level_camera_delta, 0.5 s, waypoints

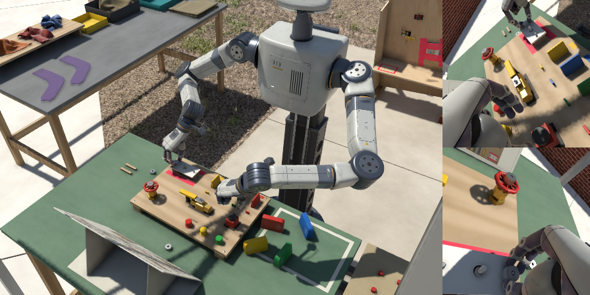R -211 1089 1189, 1 100 -1, -84 0 -54, 13, tips 14 33 124, 25 62 126, 6 61 125, -10 42 56, -22 42 51. L 8 1021 898, -1 100 0, 82 1 -57, 41, tips 15 -19 124, 24 -75 126, 7 -74 125, -10 -40 66, -22 -39 60. Base. Camera 2013, -2 65 76, 100 3 0

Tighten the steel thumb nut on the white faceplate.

R500500500501518501487t501505499i499496500m500498500r500500500l501500500 L500500500500500500501t500500500i500500500m500500500r500500500l500500500 B500500500
